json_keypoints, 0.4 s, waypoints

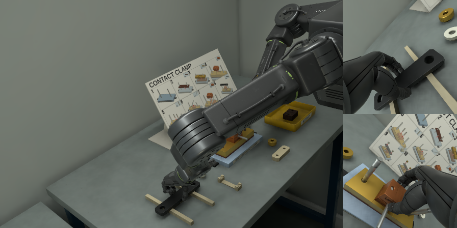R 461 -6 85, 4 0 -100, 100 -1 4, 40, tips 13 12 105, 20 64 106, 6 64 106, -9 36 47, -18 35 43. L 436 333 27, 4 0 -100, -100 2 -4, 36, tips 13 -14 104, 19 -63 105, 6 -63 105, -8 -34 56, -18 -33 50. Base. Camera -260 971 832, 64 -60 -48, -72 -68 -11
{"right": {"points": [456.3, -5.8, 205.0, 430.9, -6.0, 83.9, 490.6, -6.5, 86.1], "thumb": [13.1, 11.9, 104.6], "index": [20.0, 64.3, 105.6], "middle": [5.5, 64.2, 105.8], "ring": [-8.9, 36.1, 46.7], "little": [-18.3, 35.3, 42.8]}, "left": {"points": [431.1, 333.6, 147.1, 407.7, 334.0, 26.1, 463.4, 332.9, 28.2], "thumb": [12.7, -14.5, 104.3], "index": [19.5, -62.8, 105.1], "middle": [5.5, -62.7, 105.2], "ring": [-8.3, -33.6, 55.7], "little": [-18.2, -32.6, 50.3]}, "base": [0.0, 0.0, 0.000]}

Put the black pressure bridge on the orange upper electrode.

{"right": {"points": [454.0, -11.3, 243.2, 423.9, -11.5, 122.0, 492.9, -11.9, 124.6], "thumb": [13.1, 8.1, 104.6], "index": [20.0, 70.0, 105.6], "middle": [5.5, 70.0, 105.8], "ring": [-8.9, 34.5, 53.0], "little": [-17.9, 33.4, 47.7]}, "left": {"points": [431.5, 333.9, 146.7, 410.0, 334.3, 25.8, 462.1, 333.4, 27.8], "thumb": [13.2, -17.8, 103.8], "index": [19.5, -57.6, 105.1], "middle": [5.0, -59.1, 105.2], "ring": [-8.3, -33.6, 55.2], "little": [-18.1, -32.6, 50.4]}}
